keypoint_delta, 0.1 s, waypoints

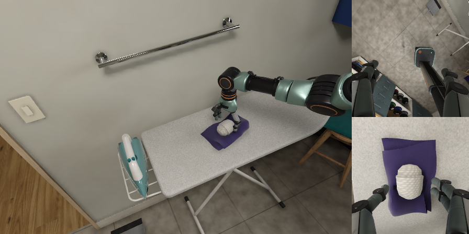R 152 690 680, 0 100 0, -59 -1 81, 87, tips 0 -53 146, 12 52 147, -12 51 147. L -31 295 -169, 0 100 0, 39 0 92, 126, tips 0 75 145, 12 -74 147, -12 -74 147. Camera 1635, -8 68 73, 99 11 0

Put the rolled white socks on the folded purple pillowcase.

R489456493503501495497501502t500500500i500501499m500500500 L500500500500500500500500500
